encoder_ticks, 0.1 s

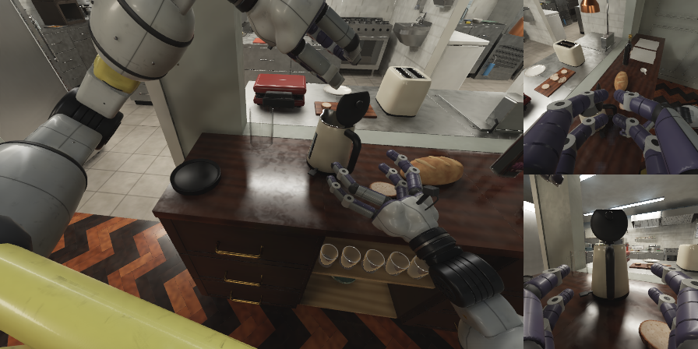R joints 13 32 -27 132 -165 30 -68, 716 -119 1011, 81 59 7, 59 -81 0, 172, tips 29 -99 235, 29 99 235, -29 99 235, -29 -99 235. L joints 86 31 -46 112 -101 80 -66, 701 23 1296, 49 -66 -58, -81 -59 0, 10, tips 29 18 235, 29 -17 235, -29 -17 235, -29 17 235. Torso joints 568. Camera 149 26 1439, 70 23 -68, 31 -95 0
2198,2414,1742,3546,176,2387,1276,172,29,-99,235,29,99,235,-29,99,235,-29,-99,235,3031,2402,1523,3322,903,2962,1296,10,29,18,235,29,-17,235,-29,-17,235,-29,17,235,568

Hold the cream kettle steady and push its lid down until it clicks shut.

2214,2373,1744,3514,211,2393,1218,173,29,-99,235,29,99,235,-29,99,235,-29,-99,235,3030,2402,1523,3321,903,2961,1295,10,29,18,235,29,-18,235,-29,-18,235,-29,18,235,568
